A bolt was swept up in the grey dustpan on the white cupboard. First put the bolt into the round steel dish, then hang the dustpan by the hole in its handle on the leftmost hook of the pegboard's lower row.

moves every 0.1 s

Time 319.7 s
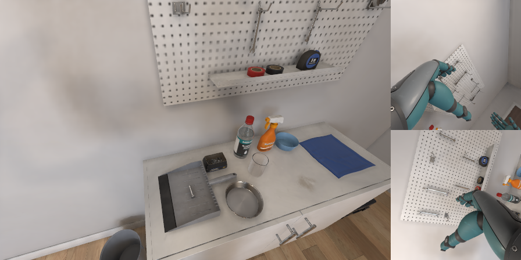C541 R554481296422483560553532578096t515488623i521606624m504606625r487607622l472604602e609540250 L448490285595483528532539414096t515512623i521394624m504394625r487393622l472396602e398575249 E484541

R500500498 L500500498
Rm500498500
Ri498500500m500481499r500489501l500498501
Ri496500500m500456485r500458494l502476507
Ri495500500m502444462r502436467l506446496
Rm502457456r503448447l507438468
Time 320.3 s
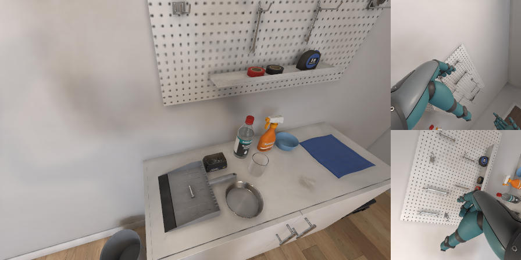C541 R554481296422483560553532578076t515488623i517605624m505553601r488551604l476565606e609540250 L448490285595483528532539414096t515512623i521394624m504394625r487393622l472396602e398575249 E484541

Ri498500500m502481468r502476454l504461454
Rr501496475l502487462
Rm500499494r500500493l500501483
Ri499499500m500500495r500500497l501500495
R497501501499499501500t500506501i499494501l501500498
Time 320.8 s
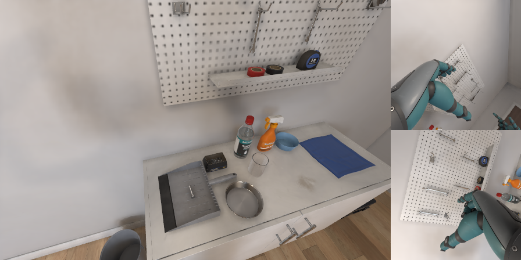C541 R554481296422483560553533578071t515488623i515604624m506543575r490540567l479539561e609540251 L448490285595483528532539414096t515512623i521394624m504394625r487393622l472396602e398575249 E484541

R494505503498498502500t500511501i500489501
R490511508495495504500t500512501i500486499r500500499l500500499
R485517513492492507500t500511499i500487493
R481521517489491509500t500510494i500487486
R480523517488491510500t500512486i501488484
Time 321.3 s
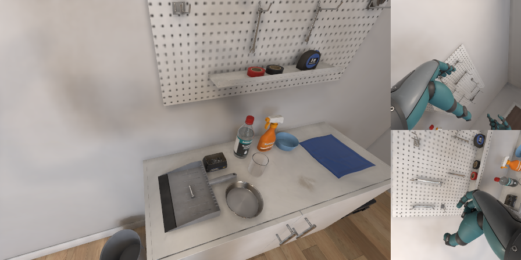C541 R548489302418481554541547578045t515504623i515584618m506544574r490540566l479539560e609543256 L448490285595483528532539414096t515512623i521394624m504394625r487393622l472396602e398575249 E484541

R480524516488491510500t500511484i501490489
R481524515488491510500t500510488i501491496
R482524514488491510500t501507494i501497499
R483524512488491510500t501503498i501497500
R483524510487492510500t501504499
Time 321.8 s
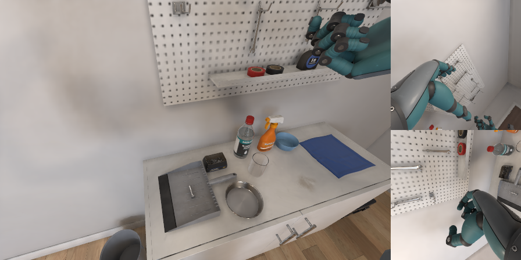C541 R537502310414476544516570570025t516518607i517573608m506544574r490540566l479539560e605553269 L448490284595483528532539414096t515512623i521394624m504394625r487393622l472396602e398574249 E484541

R484524509487493511500t501504500i500498500
R486523508487494511500t500502499i500498499
R487523507487495511500t500506498i501493497m500500497r500501498l500501498
R487523506486495511500t499500500i500499500m501500500r500501500l501500500
R488522504486495511500t500504500i500497500m500500499r500500499l501500499
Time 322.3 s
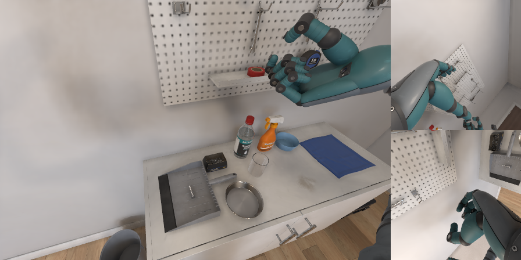C541 R529516316415467542489587547017t516524606i518568606m506544573r490541565l479539559e599567278 L448490284595483528532539414096t515512623i521394624m504394625r487393622l472396602e398574248 E484541

R489521503486496510500t500499501i499504502m500500502r500500501l500500501
R490521503486497510500
R491521503486497511500m500500501r500500501l500500501
R491521502486497511500
R492520502486498511500
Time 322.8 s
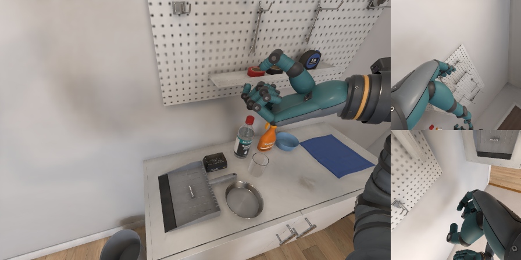C541 R524526318420462546470592525019t517523606i517571608m506544574r490540566l479539560e592580279 L448490284595483528532539414096t515512623i521394624m504394625r487393622l472396602e398574248 E484541

R493519501485498511500
R493519501485499511500
R493520501486499510500
R494520501485499510500
R495519501485500511500
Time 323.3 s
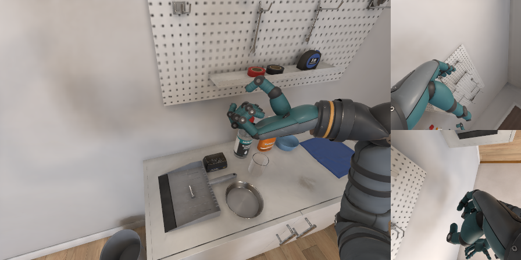C541 R520538320428460556448586495019t517523606i517571608m506544574r490540566l479539560e586593275 L448490284595483528532539414096t515512623i521394624m504394625r487393622l472396602e398574248 E484541

R496518501485501510500
R496519501485501510500
R496519501485501510500
R496519501485501510500
R496519502485501510500
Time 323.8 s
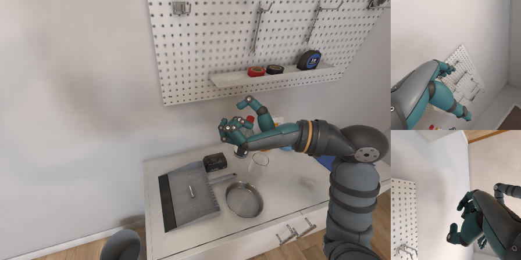C541 R518549322437464569432569474019t517523606i517571608m506544574r490540566l479539560e580602268 L448490284595483528532539414096t515512623i521394624m504394625r487393622l472396602e398574248 E484541

R497519502485501510500
R497520502485502509500
R497520502484503509500
R497521502484503509500
R498521502484502509500
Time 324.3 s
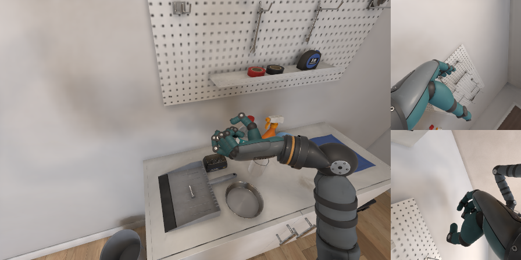C541 R517561325446476581420545460019t517523606i517571608m506544574r490540566l479539560e574609259 L448490284595483528532539414096t515512623i521394624m504394625r487393622l472396602e398574249 E484541

R498522503484503509500
R497523503484503508500
R496523503484503508500
R496524503484503508500
R496525503484503507500
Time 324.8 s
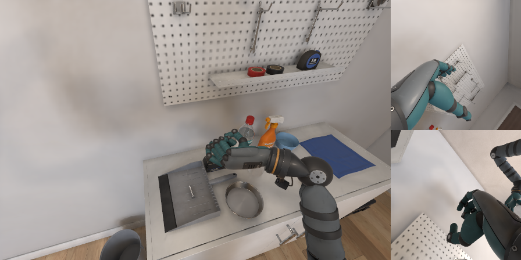C541 R515573327453492588413521455019t517523606i517571608m506544574r490540566l479539560e569614251 L448490284595483528532539414096t515512623i521394624m504394625r487393622l472396602e398574249 E484541

R495527503484503507500e486506489
R494528504483504507500
R493529504483504506500
R492531503483503505500
R490532503483502505500
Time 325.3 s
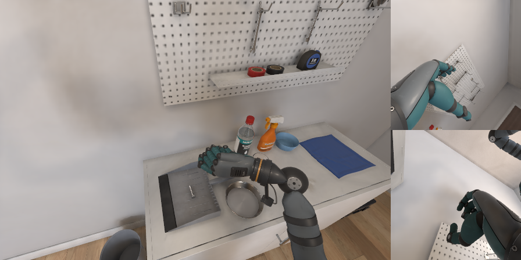C541 R511590330458515590409496458019t517523606i517571608m506544574r490540566l479539560e562616245 L448490284595483528532539414096t515512623i521394624m504394625r487393622l472396602e398574249 E484541

R489534504482503504500
R488536504482503502500e501500500
R486539504482502501500e503499503
R486541504482501499500e496501507
R485541504482501497500
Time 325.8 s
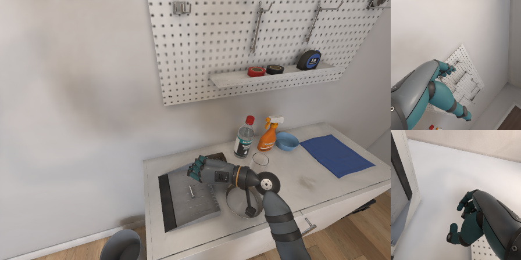C541 R504612332461543582408479467019t517523606i517571608m506544574r490540566l479539560e560617245 L448490284595483528532539414096t515512623i521394624m504394625r487393622l472396602e398574249 E484541

R484543504482500495500
R484543505483500494500e497499518
R487542506485500492500e500497522
R491541507486500489500
R494539507487500487500
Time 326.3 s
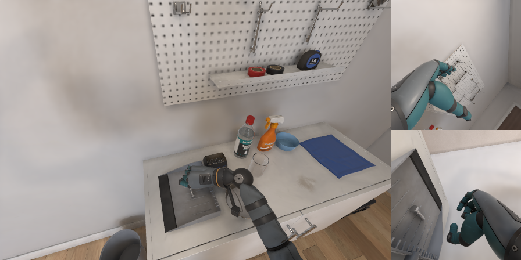C541 R496637335470571564405483474019t517523606i517571608m506544574r490540566l479539560e557617254 L448490284595483528532539414096t515512623i521394624m504394625r487393622l472396602e398574248 E484541

R496535507488500487500
R499531507490500487500
R501523507493500489500
R503514504496500493500
R502507501498500497500
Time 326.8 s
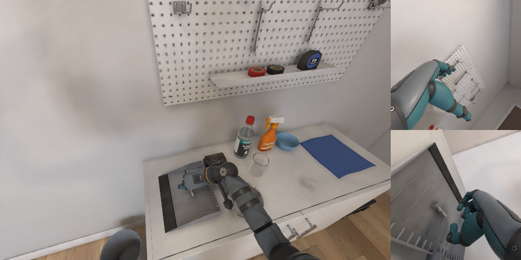C541 R496653339486585551403499475019t517523606i517571608m506544574r490540566l479539560e553615264 L448490284595483528532539414096t515512623i521394624m504394625r487393622l472396602e399574248 E484541

R501502500
hold
hold
R501500499
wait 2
R502500498
hold
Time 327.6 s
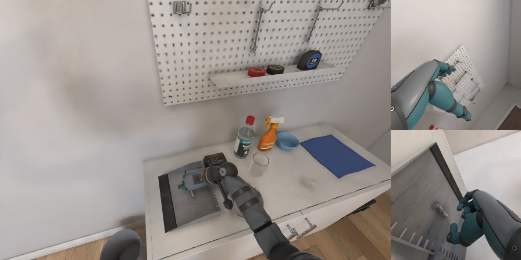C541 R496654339487586550403500475019t517523606i517571608m506544574r490540566l479539560e552615265 L448490284595483528532539414096t515512623i521394624m504394625r487393622l472396602e399574248 E484541

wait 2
R501500498
R501502497
R501503495
R500503495
R500503495
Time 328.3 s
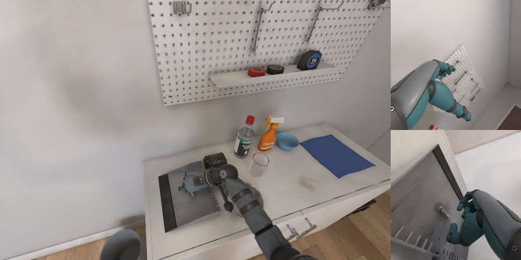C541 R496655337487586550403500475019t517523606i517571608m506544574r490540566l479539560e553615263 L448490284595483528532539414096t515512623i521394624m504394625r487393622l472396602e399574248 E484541

R501503495500499500500
R501503495
R501503495
R501503495
R501503495
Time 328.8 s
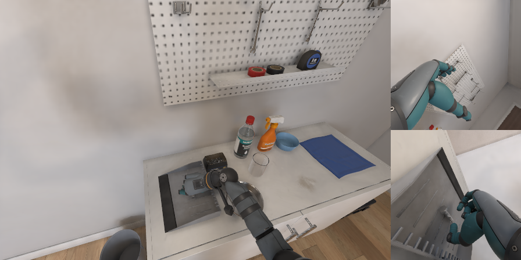C541 R496657335487586550403500474019t517523606i517571608m506544574r490540566l479539560e553616261 L448490284595483528532539414096t515512623i521394624m504394625r487393622l472396602e399574248 E484541

R501504496
R501504496
R501505497
R501505498
R501505498500499500500
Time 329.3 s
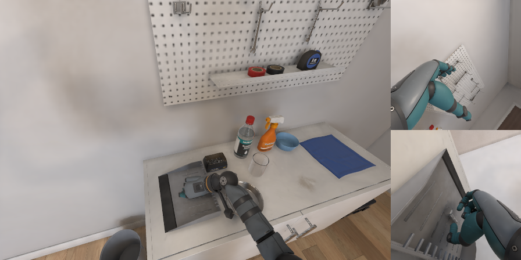C541 R496660333487586550403500474019t517523606i517571608m506544574r490540566l479539560e553616260 L448490284595483528532539414096t515512623i521394624m504394625r487393622l472396602e399574248 E484541

R501504498
R501504499
R501505499
R501505500
R501505500
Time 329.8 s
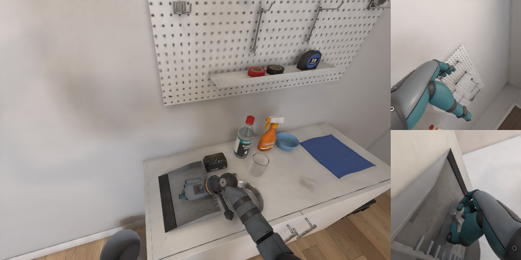C541 R497663333486586550404500473019t517523606i517571608m506544574r490540566l479539560e553616260 L448490284595483528532539414096t515512623i521394624m504394625r487393622l472396602e399574248 E484541

R500505499
R501506499
R501500499500500500500
hold
hold
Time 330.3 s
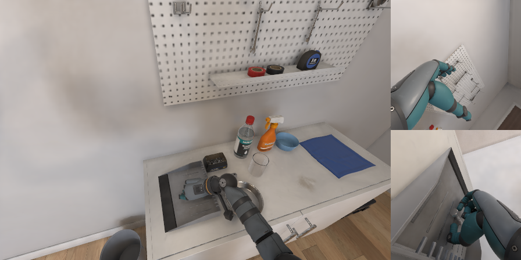C541 R496663333486586550404499473019t516523606i517571607m506544574r490540566l479539560e553616260 L448490284595483528532539414096t515512623i521394624m504394625r487393622l472396602e399574249 E484541

Ri500501501
hold
hold
R501500499
R501500499500500499500t501505500i501495500
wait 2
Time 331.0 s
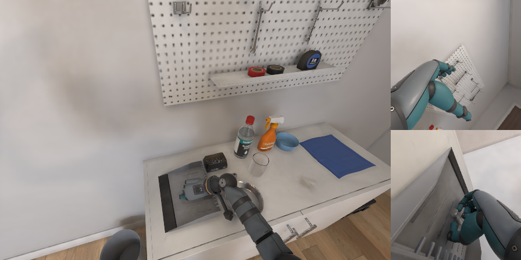C541 R496663333487586550404500473013t517527606i518567607m506544574r490540566l479539560e553616260 L448490284595483528532539414096t515512623i521394624m504394625r487393622l472396602e399574249 E484541

Ri500495500
Rt500501500
Rt500501500i500496501
Rt500503500i500496501
Rt500504500i500496501
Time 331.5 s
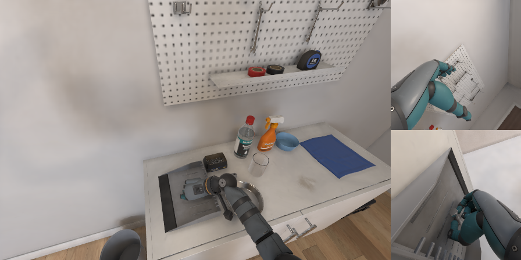C541 R496663333487586550404500473009t517529606i518562608m506543574r490540566l479539560e553616260 L448490284595483528532539414096t515512623i521394624m504394625r487393622l472396602e399574249 E484541

Rt500504500i501495500
Rt500503500i501495500
Rt500503500i501495500
Rt500503500i500495500
Rt500501500i499500500
Rt500500499i500499499m500500499l500500499
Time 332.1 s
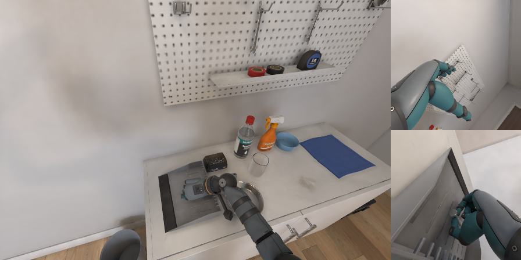C541 R496663333487586550404500473000t517534607i519556608m506543574r490540566l479539560e553616260 L448490284595483528532539414096t515512623i521394624m504394625r487393622l472396602e399574249 E484541

Rt501503498i501497498m500500497r500500497l500500498
Rt501505497i501495497l501500497
Ri501495498m500500497r500500497
Rt501505498i501494498m500500497r500500497l501501497
R502499499t500503499i500496499m500500497r500500497
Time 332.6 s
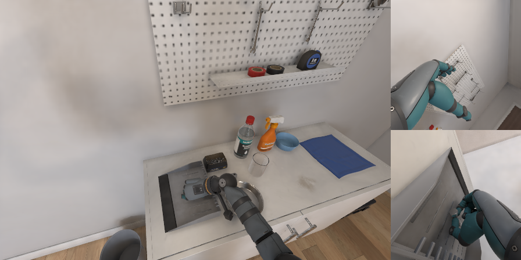C541 R496663333487586550404500473000t518535605i519555607m506544571r490540563l479539557e553616260 L448490284595483528532539414096t515512623i521394624m504394625r487393622l472396602e399574248 E484541

Rt500504499m500500497l500500498
R501500499t500503498m500500497r500500497l500500498
Rt500501499i501498499m500500497l500500498
Rm500501498r500501498
Rl500501500
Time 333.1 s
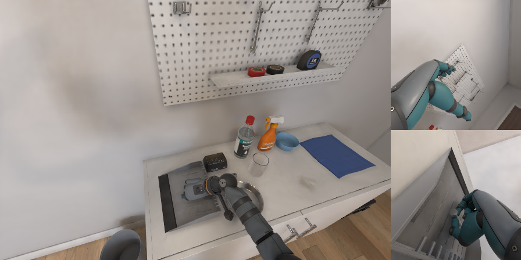C541 R497663333487586550404500473000t518535606i519555607m506544566r490540559l479540553e553616260 L448490284595483528532539414096t515512623i521394624m504394625r487393622l472396602e399574248 E484541

Rt500502499i500497499r500502500
hold
Rt500503499i500496498m500500499r499501499l500500499
Rt500502499i501497499
Rm500500501r499500500
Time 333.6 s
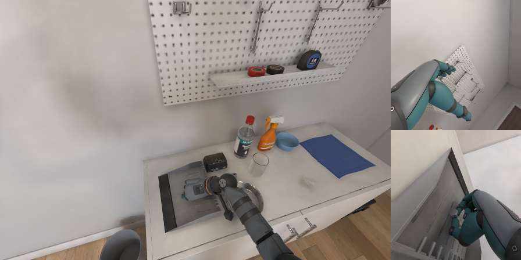C541 R496663333487586550404500473000t518535606i519555607m506545565r490542558l478541553e553616260 L448490284595483528532539414096t515512623i521394624m504394625r487393622l472396602e398574248 E484541

Rr500500501l501500501
Ri500497498
R501497499t500503499i500496498m500500499r500500499l501500500
R501492499t500504498m500500498r500501498l500501498
R501480500t500502499i501497498l500500499
